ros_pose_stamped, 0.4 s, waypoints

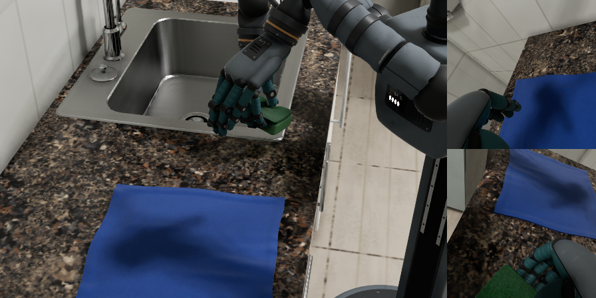R 320 -187 988, -28 7 -96, 83 51 -21, 45, tips 15 12 125, 21 73 126, 4 70 125, -13 67 122, -27 67 109. L 476 -38 1138, 0 0 -100, -100 0 0, 96, tips 15 12 123, 21 -106 124, 4 -106 125, -13 -107 122, -28 -104 102. Camera 1029 753 1794, -43 -67 -61, -84 55 -1
right_pose: {position: {x: 0.3198, y: -0.1870, z: 0.9877}, orientation: {x: -0.492, y: -0.858, z: 0.038, w: 0.141}}
right_gripper: {position: 0.0448}
right_thumb: {thumb_x: 0.0154, thumb_y: 0.0117, thumb_z: 0.1250}
right_index: {index_x: 0.0210, index_y: 0.0727, index_z: 0.1257}
right_middle: {middle_x: 0.0040, middle_y: 0.0702, middle_z: 0.1254}
right_ring: {ring_x: -0.0128, ring_y: 0.0666, ring_z: 0.1220}
right_little: {little_x: -0.0274, little_y: 0.0669, little_z: 0.1093}
left_pose: {position: {x: 0.4758, y: -0.0377, z: 1.1384}, orientation: {x: 0.707, y: -0.707, z: -0.001, w: 0.001}}
left_gripper: {position: 0.0960}
left_thumb: {thumb_x: 0.0151, thumb_y: 0.0120, thumb_z: 0.1231}
left_index: {index_x: 0.0211, index_y: -0.1057, index_z: 0.1242}
left_middle: {middle_x: 0.0040, middle_y: -0.1062, middle_z: 0.1253}
left_ring: {ring_x: -0.0125, ring_y: -0.1069, ring_z: 0.1215}
left_little: {little_x: -0.0281, little_y: -0.1044, little_z: 0.1022}

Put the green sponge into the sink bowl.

right_pose: {position: {x: 0.3427, y: -0.2801, z: 0.9849}, orientation: {x: -0.597, y: -0.787, z: 0.037, w: 0.149}}
right_gripper: {position: 0.0298}
right_thumb: {thumb_x: 0.0147, thumb_y: 0.0180, thumb_z: 0.1246}
right_index: {index_x: 0.0210, index_y: 0.0699, index_z: 0.1251}
right_middle: {middle_x: 0.0040, middle_y: 0.0684, middle_z: 0.1249}
right_ring: {ring_x: -0.0126, ring_y: 0.0649, ring_z: 0.1214}
right_little: {little_x: -0.0273, little_y: 0.0672, little_z: 0.1093}
left_pose: {position: {x: 0.4759, y: -0.0374, z: 1.1383}, orientation: {x: 0.707, y: -0.707, z: -0.001, w: 0.000}}
